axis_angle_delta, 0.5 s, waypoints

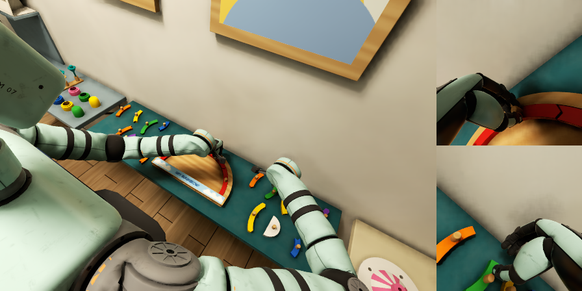R 544 -314 63, 0 0 -100, 100 -9 0, 26, tips 13 20 104, 20 59 106, 5 59 105. L 534 -65 34, 4 -6 -100, -99 -16 -3, 3, tips 13 -31 104, 20 -49 106, 5 -44 105. Base. Camera 70 -300 707, 58 29 -76, 53 -85 8

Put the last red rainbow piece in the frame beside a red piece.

right position: 0.0 0.0 0.0; gripper: 2.6; thumb: 0.0 0.0 0.0; index: 0.0 0.1 -0.1; middle: 0.0 0.0 0.0
left position: 0.1 0.0 0.0; rotation: 0.00 0.91 0.41 0.1; gripper: 0.9; thumb: 0.0 0.3 0.0; index: 0.0 -0.2 0.0; middle: 0.0 -0.2 0.0
base: 0.0 0.0 0.0
